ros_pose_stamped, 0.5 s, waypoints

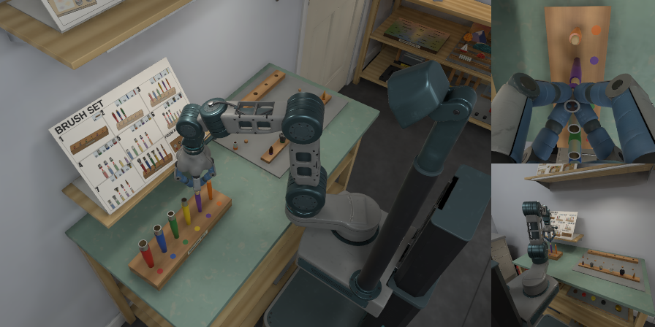R 503 233 197, 5 3 -100, -74 67 -2, 10, tips 0 -15 155, 14 0 156, 0 14 156, -14 0 156. Base. Camera -86 751 1184, 39 -52 -76, -80 -60 0
pose: {position: {x: 0.5033, y: 0.2331, z: 0.1966}, orientation: {x: -0.403, y: 0.915, z: 0.001, w: 0.030}}
gripper: {position: 0.0098}
thumb: {thumb_x: 0.0000, thumb_y: -0.0152, thumb_z: 0.1554}
index: {index_x: 0.0142, index_y: 0.0000, index_z: 0.1555}
middle: {middle_x: 0.0000, middle_y: 0.0136, middle_z: 0.1555}
ring: {ring_x: -0.0144, ring_y: 0.0000, ring_z: 0.1556}
base: {forward: 0.0000, left: 0.0000, turn_left: 0.000}

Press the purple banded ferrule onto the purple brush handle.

pose: {position: {x: 0.5020, y: 0.2340, z: 0.1894}, orientation: {x: -0.403, y: 0.915, z: 0.002, w: 0.031}}
gripper: {position: 0.0000}
thumb: {thumb_x: 0.0000, thumb_y: 0.0039, thumb_z: 0.1444}
index: {index_x: -0.0176, index_y: 0.0000, index_z: 0.1326}
middle: {middle_x: 0.0000, middle_y: -0.0173, middle_z: 0.1327}
ring: {ring_x: 0.0164, ring_y: 0.0000, ring_z: 0.1338}
